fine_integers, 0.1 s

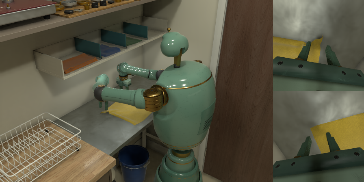R 594 -142 905, 1 -4 -100, -100 -1 -1, 45. L 572 111 904, 1 4 -100, 100 1 1, 44. Base. Camera -620 1250 1919, 54 -69 -48, -79 -61 -1
59370,-14174,90507,22180,-21993,517,4499,57201,11091,90447,-21989,-22147,-478,4418,0,0,0

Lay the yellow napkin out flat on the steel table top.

59474,-14154,90243,22322,-21845,512,4499,57112,10807,90184,-21840,-22286,-469,4418,4,16,-1
